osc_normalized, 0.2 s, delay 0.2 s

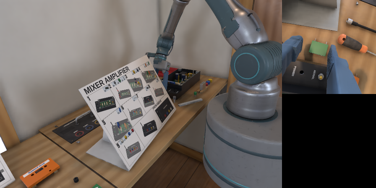R 511 -80 867, 0 49 -87, 100 -1 0, 58. Base. Camera -46 691 1282, 58 -69 -43, -78 -62 -7

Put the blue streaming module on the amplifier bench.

[-0.003, -0.260, 0.068, -0.243, -0.003, 0.016, -0.28, 0.000, 0.000, 0.000]
